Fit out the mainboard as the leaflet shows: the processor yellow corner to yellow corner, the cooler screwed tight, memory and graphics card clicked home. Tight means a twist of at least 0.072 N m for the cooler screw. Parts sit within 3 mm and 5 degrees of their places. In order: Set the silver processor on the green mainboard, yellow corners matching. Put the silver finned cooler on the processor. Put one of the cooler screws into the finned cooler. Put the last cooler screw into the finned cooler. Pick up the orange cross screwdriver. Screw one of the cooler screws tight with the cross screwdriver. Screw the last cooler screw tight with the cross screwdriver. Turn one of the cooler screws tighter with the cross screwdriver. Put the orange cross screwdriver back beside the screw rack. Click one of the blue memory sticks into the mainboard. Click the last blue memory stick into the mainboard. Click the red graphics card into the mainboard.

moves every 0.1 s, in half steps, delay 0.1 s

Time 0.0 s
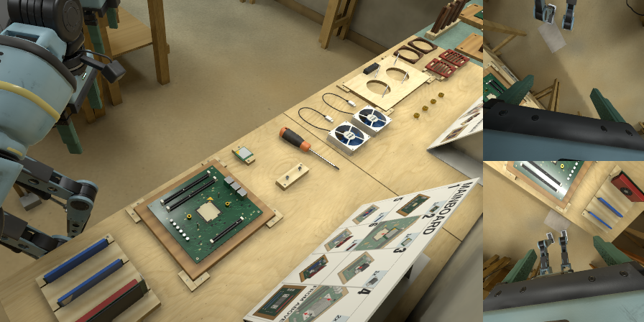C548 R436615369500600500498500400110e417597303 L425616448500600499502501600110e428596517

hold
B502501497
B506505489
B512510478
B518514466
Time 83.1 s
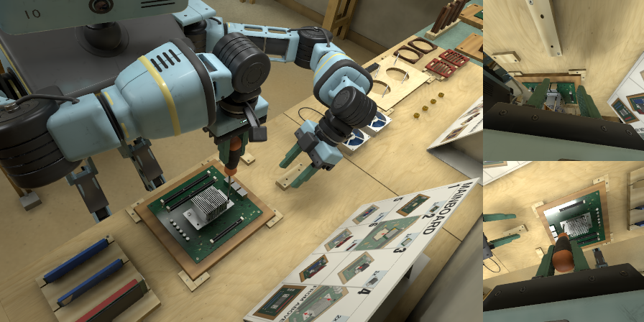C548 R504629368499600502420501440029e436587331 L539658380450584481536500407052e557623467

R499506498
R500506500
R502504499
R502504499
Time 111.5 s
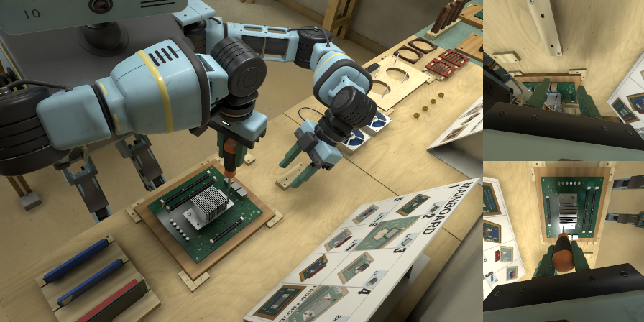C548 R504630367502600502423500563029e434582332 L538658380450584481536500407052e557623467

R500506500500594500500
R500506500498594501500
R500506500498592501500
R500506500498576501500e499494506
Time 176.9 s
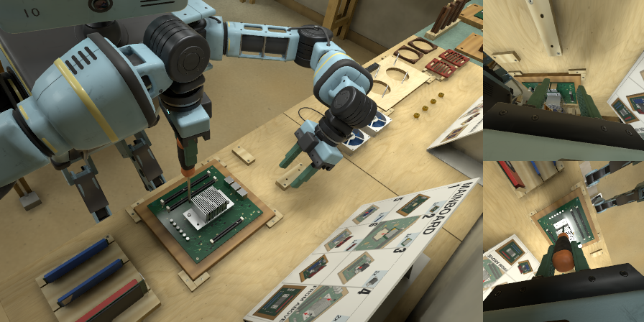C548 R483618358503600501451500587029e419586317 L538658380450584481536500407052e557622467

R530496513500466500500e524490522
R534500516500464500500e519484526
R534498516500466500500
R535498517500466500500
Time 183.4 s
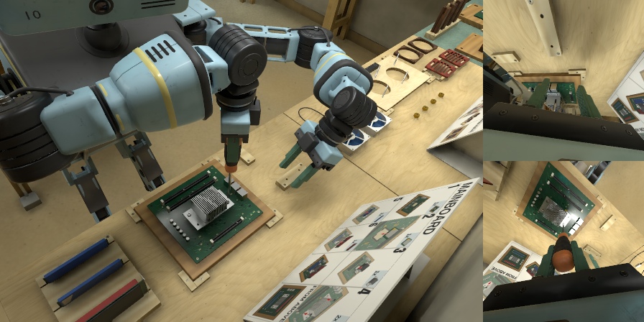C548 R504626367503600500495500600029e435584332 L539658380450584481536500407052e557622467

R503472505500470500500
R503470505499466498500
R502472503499466498500
R501484502498466497500
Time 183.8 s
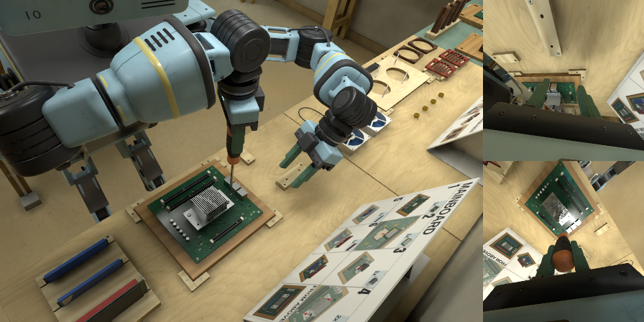C548 R504620368503600500472501596029e436583333 L539658380450584481536500407052e557622467

R498494501497466492500
R496502501496466491500
R496506501495468489500 L497496499
R496508501495468489500 L494488499499500503500
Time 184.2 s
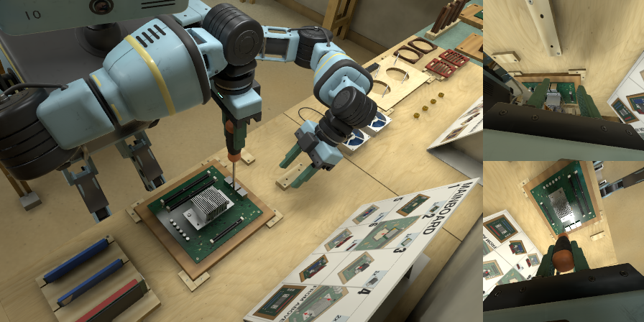C548 R504619368509600499449506586029e435583332 L538658380450584481536500407052e557622467

R494508499497468488500 L491478501498500504500
R494508499497468488500 L483466504497498507500
R494510499497466488500 L477456505497496509500
R493510500495466489500 L478448507495496511500
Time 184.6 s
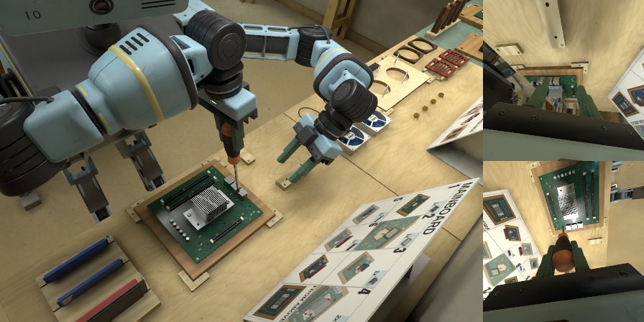C548 R503621368518598499431514571029e432586327 L536652380447582479537500407052e557622467

R493510500495468489500 L482444505493496512500
R494510499497468488500e481508479 L479444504494498513500e499484510
R496508501497468488500 L478446503496498512500
R494508502497468488500 L475450502496496512500
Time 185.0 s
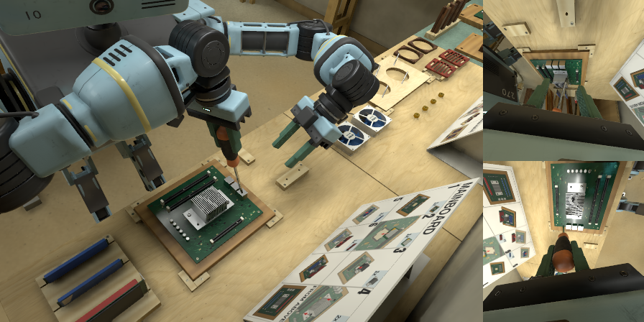C548 R502623368527596502417523552029e428588322 L531641382441576475539500408052e557619470

R494508502495468489500 L475456502495496511500
R493508500495466489500 L473468499495496511500
R493506500497466488500 L471478496497498509500
R492508503497468488500 L468484492497498509500
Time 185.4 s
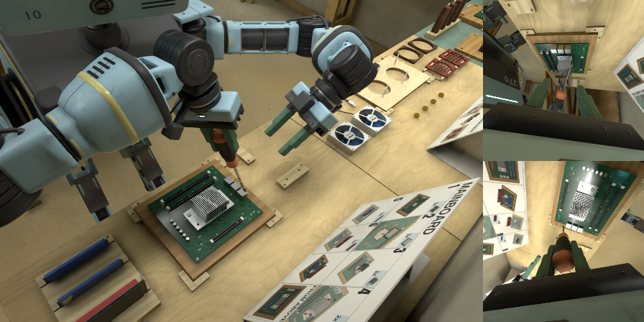C548 R500625369535594506410532529029e425592318 L526632382436571471542500409052e557618471

R493508504497468488500 L466486492496498508500
R493510504495468489500 L466486492496498508500
R492508503495468489500 L467486491497498509500
R492508503497466488500 L466488489497498509500e499496498
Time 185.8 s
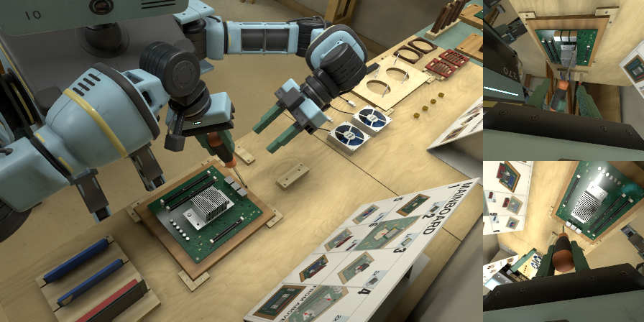C548 R499627369541591512409540506029e421597314 L518629380432566468543500410052e557618471

R494508502497466488500 L466488489496498508500
R492510503495468489500 L467488491496498508500
R492514503495468489500 L468490492498498508500
R492508503497468488500 L471486493497498507500
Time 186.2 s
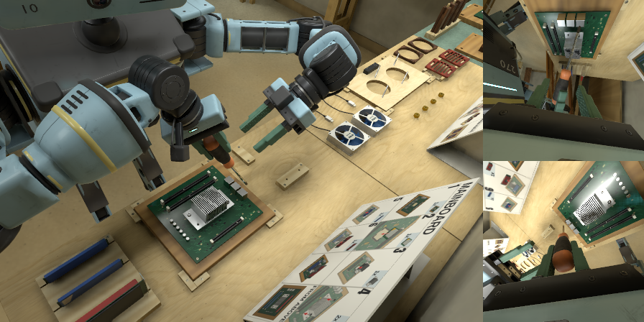C548 R497629370545587520414548482029e418601310 L511626378429561465544500410052e557618470

R491508501498470489500 L474490493497498507500
R492506503497476492500 L481494493498498504500
R494506502497482492500 L489498495
R496506501499490496500 L493502497498500501500
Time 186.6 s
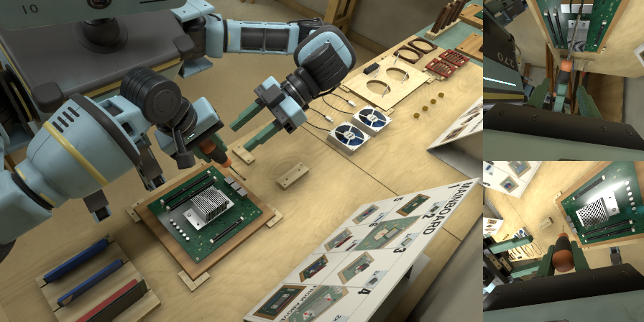C548 R496630371546585527423553464029e415606307 L507625376427558463546501411052e557618469

R497502499499496498500 L493506497
R498500501500498500500 L491508494
L487510492500500500503
R500500500500500500500 L482516491
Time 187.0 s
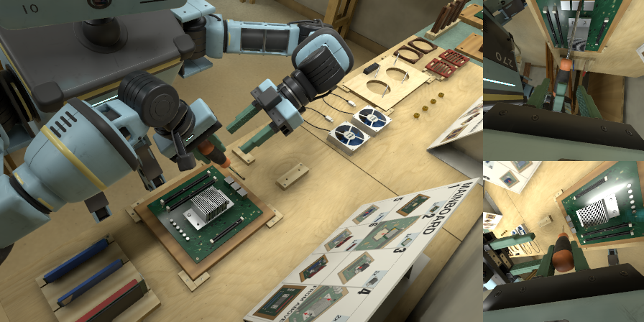C548 R495631371546584528425554461029e414608307 L505626375427557463546500411052e557619469

L478520488500500500495e501500490
L474520486
L474518486
L475518488
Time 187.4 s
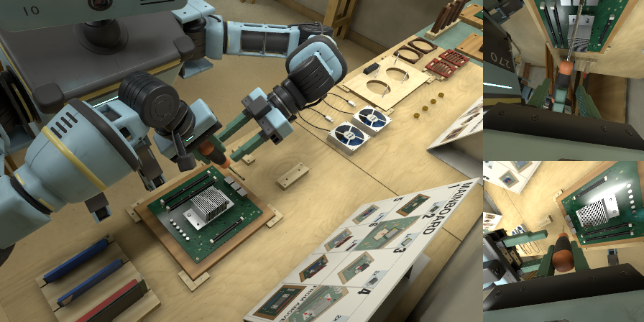C548 R495631371546584528425554461029e414608307 L500630372427557463546500411051e557619466

L475518488
L479514490
L483512492
L491508497
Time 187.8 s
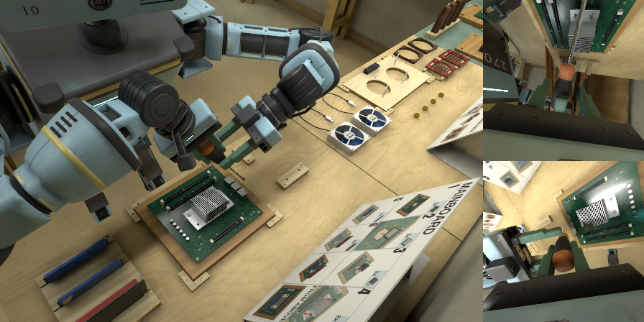C548 R495631370546584528425554461029e414608307 L495633370427557463546500411051e557621463

L497504499
hold
L500500500500500500460
L500500500500500500460
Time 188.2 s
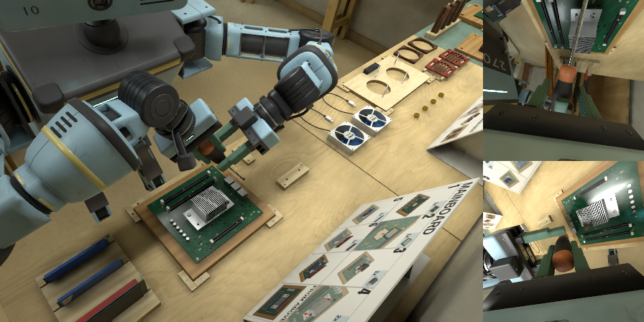C548 R495631371546584528425554461029e414608307 L494634370427557463546500411051e557621462

L500500500500500500460
L500500500500500500466
hold
hold
R500500500500500500519
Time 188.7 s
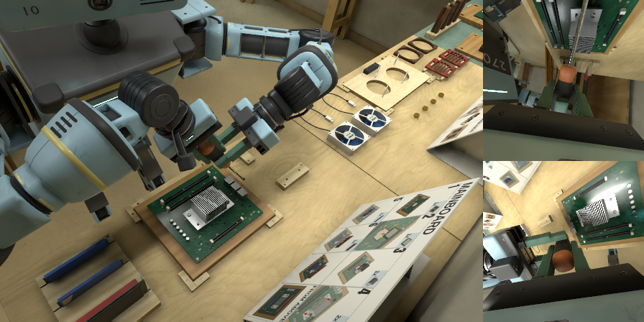C548 R495631370546584528425554461029e414608307 L494634370427557463546500411032e557621462

hold
hold
hold
R499498498
R496494498
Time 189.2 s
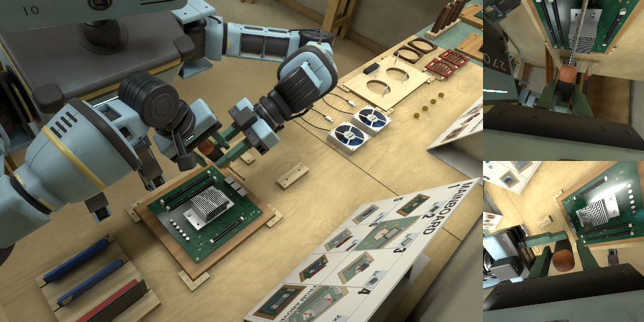C548 R495631370546584528425554461048e414608307 L494634370427557463546500411032e557621462

R492484496
R484470494
R478458488
R474454486
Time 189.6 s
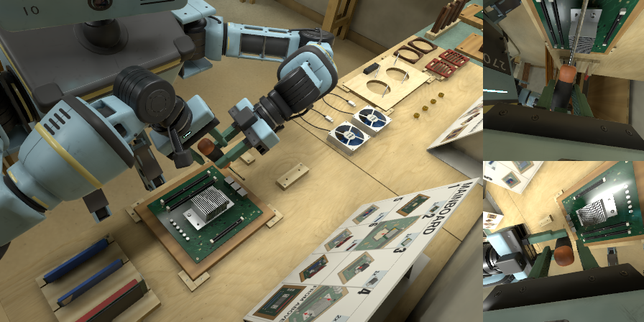C548 R493627370546584528425554461048e413606306 L494634370427557463546500411032e557621462

R473452484
R474454486
R478462488
R486476493
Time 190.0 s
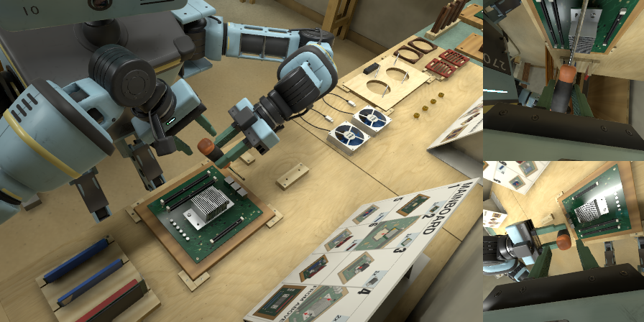C548 R488617366546584528425554461048e408602305 L494634370427557463546500411032e557621462

R494490494
hold
R500498500
hold
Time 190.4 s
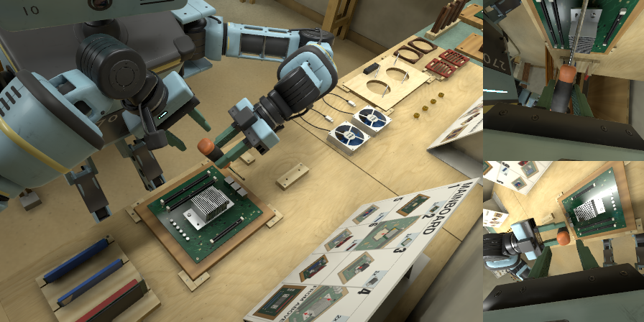C548 R486614365546584528425554461048e407601305 L494634370427557463546500411032e557621462

hold
R499500498 L503500501
R498502497500502500503 L505500504501502497500
R490502492501508504500 L513502513498506494500
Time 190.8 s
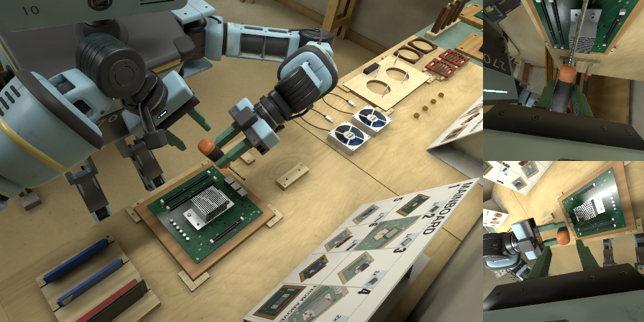C548 R486614365546584528425554461050e407601305 L494634370427557463546500411032e557621462

R481502486500514507494 L521502524498510489500
R473504482501520509500 L534504537500516486500
R466506477502526513493 L544504545499522481500
R460506472503530515500e463482495 L548506547497524478500
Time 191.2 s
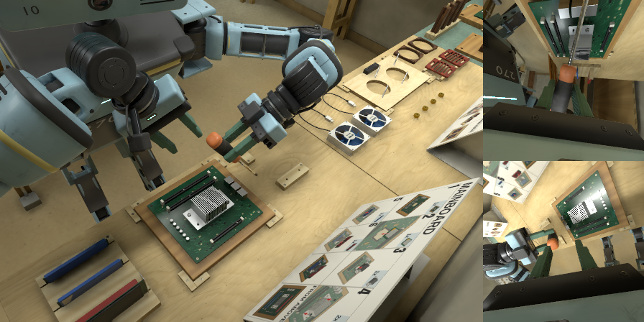C548 R481615362545586523418550471043e404600304 L500635376429563469537496407032e557621465

R457506471502530513500 L546506548497524478500e499486524
R454506471500530514500 L546504551499526477500
R455506472501530516495 L548502550499526477500
R455508472503530515500 L549504549499524477500
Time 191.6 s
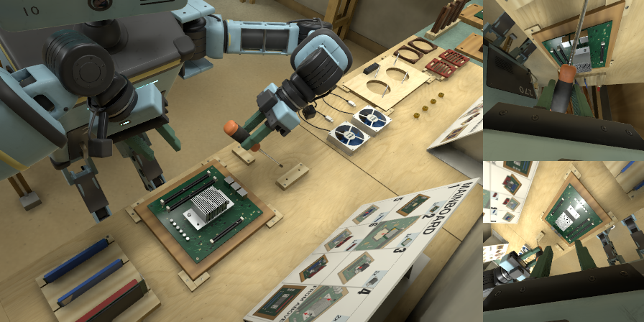C548 R472616356539591514409541491038e395596303 L510636387436574480518489402032e557619470

R455504472503530515500 L549502549499524477500
R452504472501530516500 L549504549498526475500e498486526
R452508472501530516496 L548504550496526476500
R452518472500532514500e462494497 L549506552497524478500
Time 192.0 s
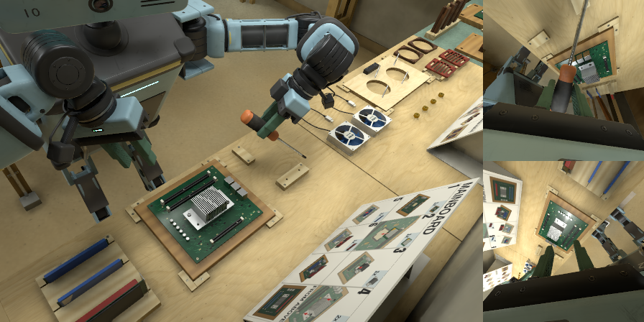C548 R462617350532595508406530513034e388595303 L521637397447584489497486401032e556617475

R452526472500532514500 L548504550499524477500e494494528
R450536471503530515500 L549506549499524477500
R447546470504530517496 L553510547499524477500
R448546472501530516500 L550512546499524477500
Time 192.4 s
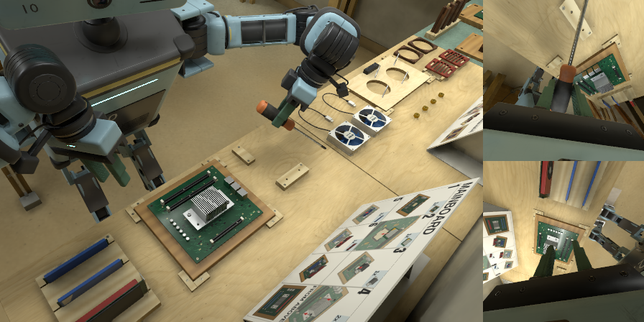C548 R451624344523597503409520535030e380596302 L531638408460592496477486404032e555616482

R450550471500530514500 L544522545499524477500
R451552470500530514500 L542536542497524478500
R450552468503530515495 L539544537498522479500
R452550467503530515500 L535550532498522479500
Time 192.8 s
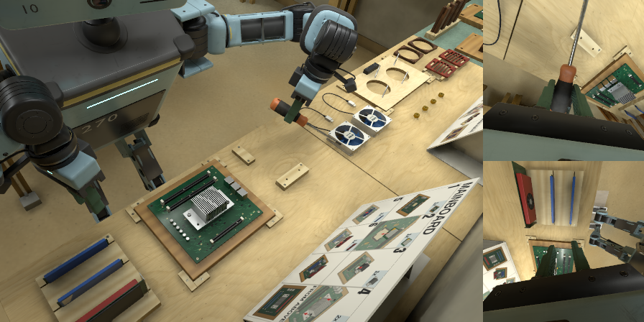C548 R440635337512599500417510555025e370601301 L541644417476597500458490410032e554617489

R453548469502530513500e457518504 L532554529498522479500
R459548474501524512500 L530556531498522479500
R468550478499518510500 L529554533497520481500
R478554486500512507500 L528556527498518482500
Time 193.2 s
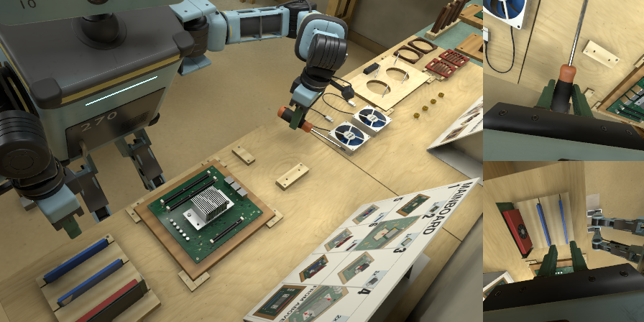C548 R431645331503600500429502571025e361606301 L548656424491600502443496418032e551618497

R488552493501506504503 L523552521498514487500
R492554496 L514550514499510491500
R496550498500500500496 L507546507
R499540498 L504544502
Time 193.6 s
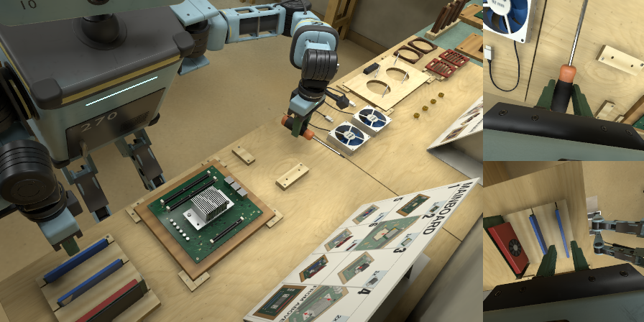C548 R428657329500600500432500574028e357611302 L552667428499600501435500424032e547620504

R502530499 L502542499499500498500
R502518499 L500534500
L498526501
R500502500 L500518500
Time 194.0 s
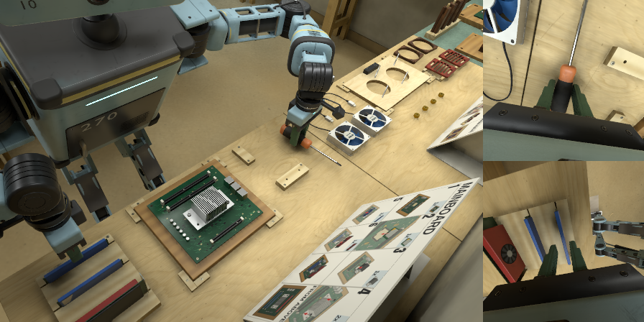C548 R428662329500600500432500574024e357615301 L552675428500600501435501424032e547622505

L500514500
R500500500 L500510500
L500506500
L502504499
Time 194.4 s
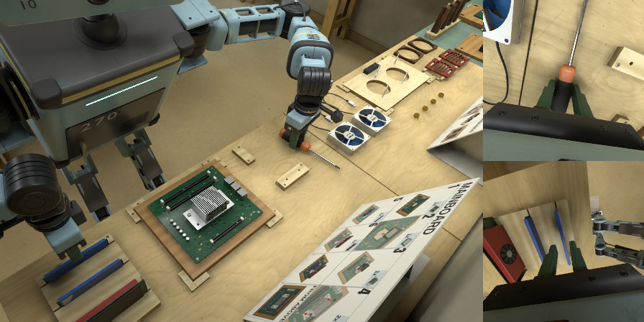C548 R428662329500600500432500574024e357615301 L552678428500600501435501424032e547622505

L501504497
hold
hold
L502502499500500500516
L502500499
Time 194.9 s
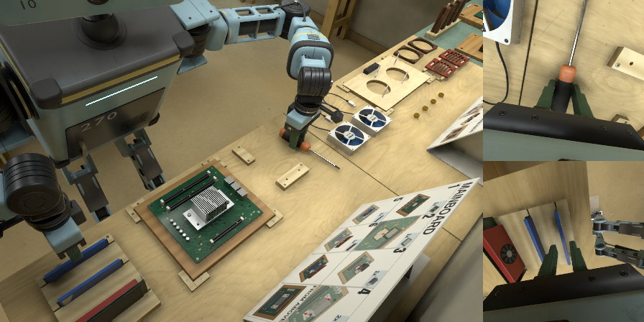C548 R428662329500600500432500574024e357615301 L552678428500600501435501424032e547622505

hold
L500496500
L500486500
L500478500
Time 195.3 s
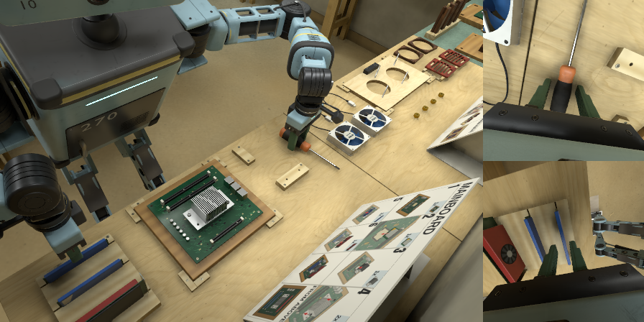C548 R428662329500600500432500574024e357615301 L553678428500600501435501424048e547622505

L499470498
L501464497500500500503
L503458498
L507454500
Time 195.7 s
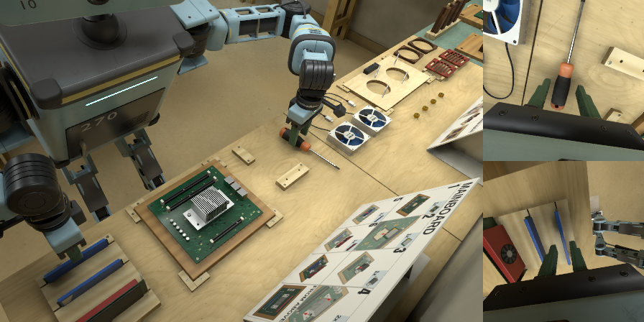C548 R428662329500600500432500574024e357615301 L552672428500600501435501424051e547621505

L516454502
L523456499500500500505
L529458497
L535456498
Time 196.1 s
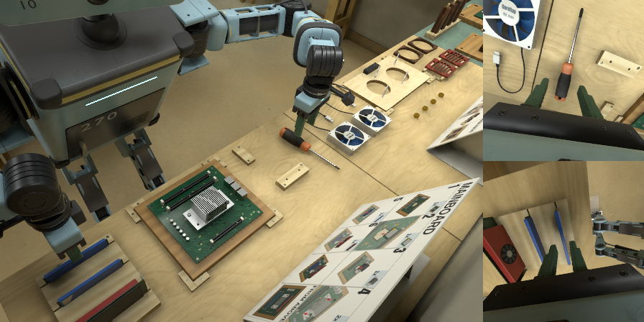C548 R428662329500600500432500574024e357615301 L556662428500600501435501424056e548620503

L537456497
L536460496500500500503
L531468499
L522474500
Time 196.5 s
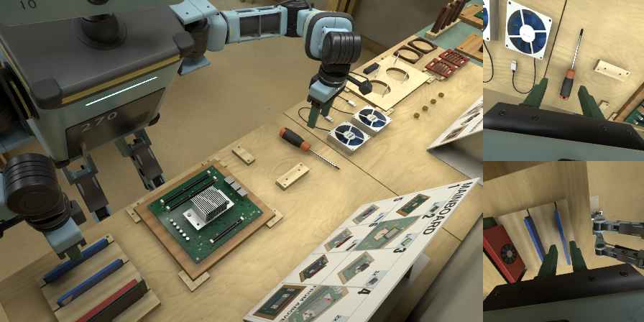C548 R428662329500600500432500574024e357615301 L563653427500600500435500424059e549619500

L512484499
L504492499
L502498499
hold
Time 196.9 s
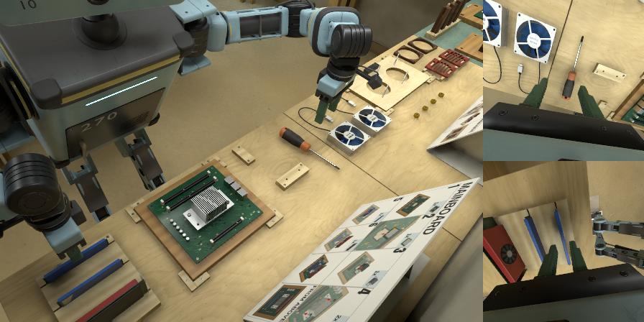C548 R428662329500600500432500574024e357615301 L566649427500600501435500424059e550618498

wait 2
R500502500
R500506500500500500496
R500516500
R499526498500500500497
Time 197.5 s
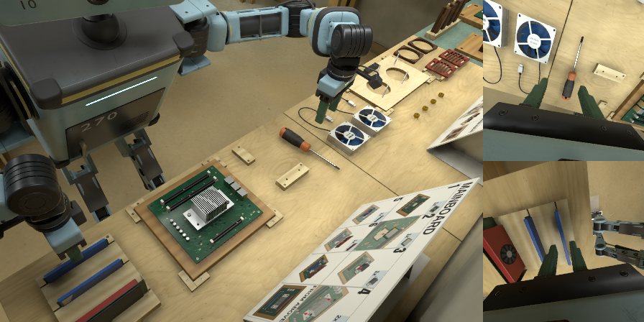C548 R428663329500600500432500574021e357615301 L566649427500600501435500424059e550618498

R499530498
R500526500
R500520500
R500514500
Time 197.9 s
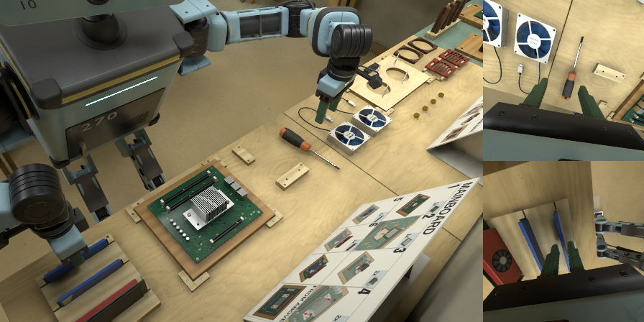C548 R428669329500600500432500574018e356618302 L566649427500600501435500424059e550618498

R500510500
R498504501500500500503
hold
R500500500500500500496
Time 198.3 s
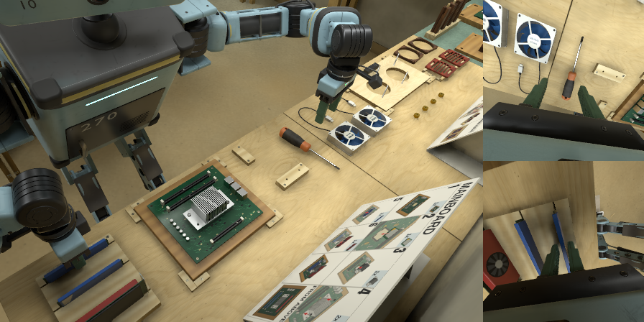C548 R428671329500600500432500574021e356619302 L566649427500600501435500424059e550618498

R500500500500500500479
hold
hold
hold
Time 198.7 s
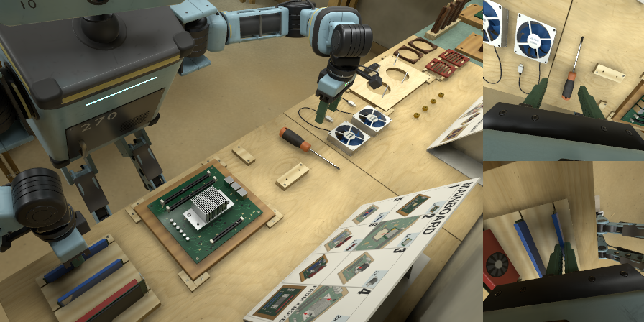C548 R428671329500600500432500574006e356619302 L566649427500600501435500424059e550618498

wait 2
R500498500
R502494499
R502488499
R503480501
R506468506
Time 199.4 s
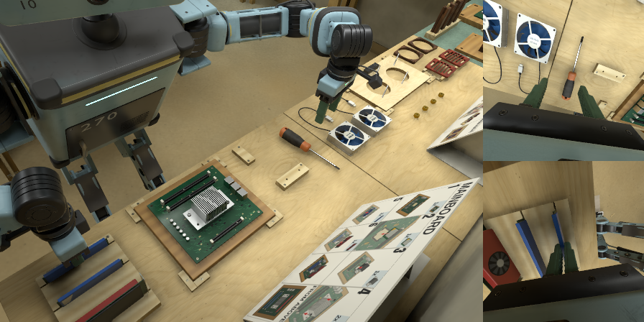C548 R428670329500600500432500574006e356618302 L566649427500600501435501424059e550618498

R513456513
R523452521
R535454527e554470491
R550468539
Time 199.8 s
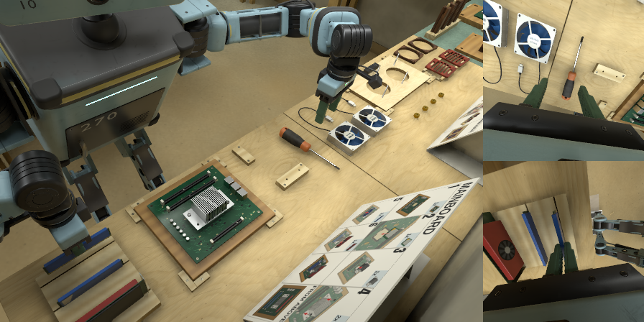C548 R431661331500600500432500574006e361615300 L566649427500600501435501424059e550618498

R565484551
R572498558
R574498561e608486503
R575500563 Le500500500
